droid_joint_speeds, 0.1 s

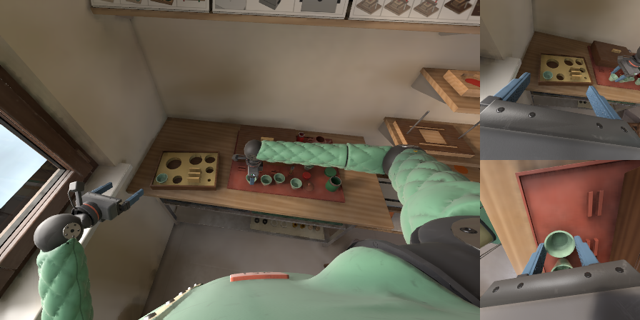R joints 45 46 -79 106 54 -78 -14, 627 -194 48, 0 0 -100, 97 -25 0, 55. L joints -20 12 15 141 43 -67 -23, 532 295 286, 78 -37 -50, -43 -90 0, 110. Torso joints 915. Base. Head -13 52. Camera 132 -18 866, 60 -14 -79, -22 -97 0

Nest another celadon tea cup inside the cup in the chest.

[0.01, 0.01, 0.01, 0.03, 0.02, -0.02, 0.00, 0.53, 0.00, 0.00, 0.00, 0.00, 0.00, 0.00, 0.00, 0.00, 0.000, 0.000, 0.000, 0.00, 0.00, 0.00]
